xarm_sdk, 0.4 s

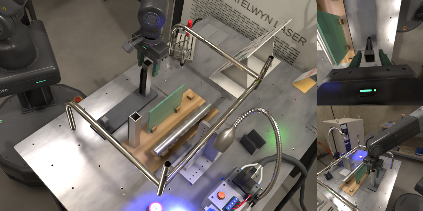R 364 392 147, -2 0 -100, -91 -42 2, 52. Camera 991 89 888, -51 30 -80, 40 91 8
arm.set_servo_cartesian([364.3, 392.2, 147.0, 178.8, 0.6, -65.3])
arm.set_gripper_position(400)

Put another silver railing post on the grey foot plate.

arm.set_servo_cartesian([369.7, 389.4, 195.4, 178.9, 0.7, -73.8])
